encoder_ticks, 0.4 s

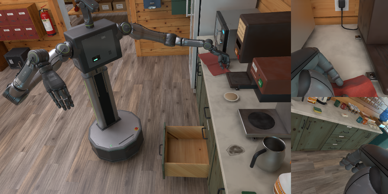R joints 46 72 117 74 -106 38, 568 -451 1267, 0 0 -100, 100 0 0, 114, tips 18 -13 147, 25 124 148, 5 125 149, -15 125 145, -33 123 122. L joints 25 59 47 54 -43 43, 687 841 917, 45 -24 -86, -47 -88 0, 9, tips 18 -37 147, 19 -76 150, 7 -52 87, -12 -48 77, -26 -47 70. Torso joints 775. Camera 1554 -623 1947, -64 44 -63, 63 77 -10
2570,2862,3379,2885,837,2485,114,18,-13,147,25,124,148,5,125,149,-15,125,145,-33,123,122,2337,2722,2577,2667,1561,2537,9,18,-37,147,19,-76,150,7,-52,87,-12,-48,77,-26,-47,70,775

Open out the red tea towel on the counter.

2570,2863,3379,2885,837,2485,114,18,-13,147,25,124,148,5,125,149,-15,125,145,-33,123,122,2321,2725,2610,2658,1552,2566,0,19,-52,143,21,-60,144,7,-52,83,-12,-48,73,-25,-48,67,775
